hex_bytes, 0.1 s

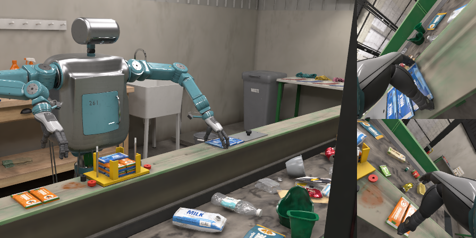R -415 442 1303, -5 100 -7, 71 -2 -70, 96, tips 15 -26 115, 21 120 115, 4 120 117. L 208 583 1928, 8 100 5, -71 2 70, 96, tips 15 19 119, 21 -112 121, 4 -111 123. Base. Camera 593, 1 23 97, 100 -3 0

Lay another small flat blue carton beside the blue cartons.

8008008008008008000008008008008008008008008008007FA8057F880080080000080681A7FA8007D47F37FF7DE7F8800800800
